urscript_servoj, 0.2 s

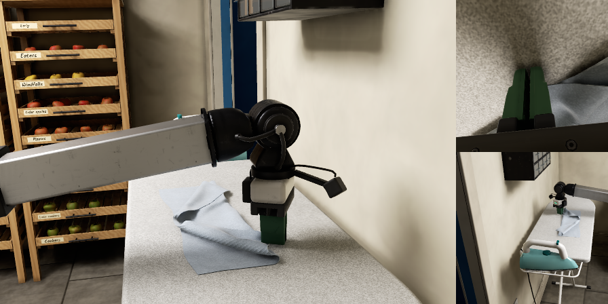R joints 3 98 244 282 0 -98 25, 992 -55 893, 0 -1 -100, -47 -88 0, 3. Camera 794 -719 1201, 18 96 -23, 98 -19 -3
servoj([0.0509, 1.7186, 0.244, 0.282, -0.0051, -1.7166, 0.4385])
rq_move(248)

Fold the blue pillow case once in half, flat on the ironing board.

servoj([0.0500, 1.7170, 0.244, 0.282, -0.0052, -1.7148, 0.4394])
rq_move(255)
